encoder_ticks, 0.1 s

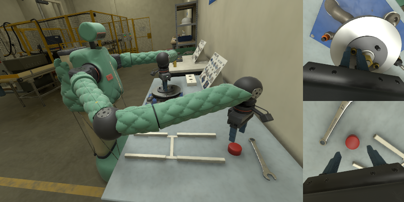R joints 81 48 -74 72 -99 97 -115, 939 -466 103, 0 0 -100, -67 -74 0, 72. L joints 88 23 -82 118 91 -98 -58, 589 -82 158, 0 0 -100, -46 89 0, 17. Torso joints 570. Base. Camera 729 -974 535, -24 86 -45, 97 21 -12
2967,2593,1209,2867,920,3146,739,72,3047,2306,1119,3387,3086,937,1389,17,570,0,0,2048

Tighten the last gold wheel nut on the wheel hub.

2968,2593,1209,2867,920,3147,739,72,3043,2306,1124,3387,3084,932,1114,14,570,0,0,2048
